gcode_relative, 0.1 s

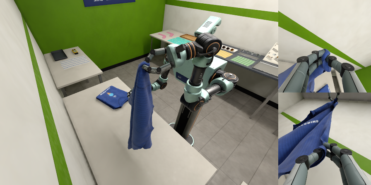R 572 -132 1254, 64 61 48, 19 -72 66, 0, tips 0 -5 146, 12 5 147, -12 4 147. L 641 108 1652, 86 -44 -27, -17 -74 65, 0, tips 0 7 146, 12 -6 148, -12 -6 148. Base. Camera 912 438 1895, -44 -61 -67, -81 59 0

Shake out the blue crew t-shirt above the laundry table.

T1 G91 G1 X0.5 Y-7.0 Z7.7 A0.5 B2.0 C0.9 S0.5
T2 G91 G1 X-0.1 Y7.4 Z-2.6 A1.0 B-1.4 C-0.6 S0.0
